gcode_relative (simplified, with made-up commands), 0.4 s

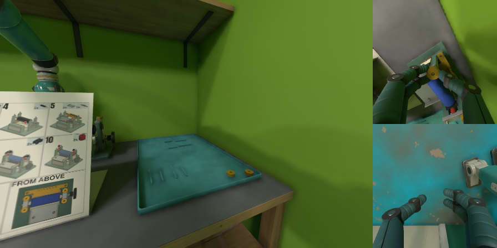R -83 -336 346, 0 0 -100, 34 94 0, 33, tips 0 -26 146, 12 24 147, -12 24 147. L 138 827 972, 0 -1 -100, 83 56 -1, 14, tips 0 14 144, 12 -19 146, -12 -15 146. Base. Head 46 11. Camera 170 67 1046, 68 71 -19, 72 -70 0

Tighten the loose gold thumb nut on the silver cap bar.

T1 G91 G1 X0.0 Y0.0 Z0.0 A0.0 B0.0 C0.0 S33.2
T2 G91 G1 X0.1 Y-0.6 Z-0.2 A-0.3 B0.1 C-7.0 S0.1
T2 M100 (thumb) 0.0 0.8 1.0
T2 M100 (index) 0.0 2.5 -1.0
T2 M100 (middle) 0.0 -1.3 0.2
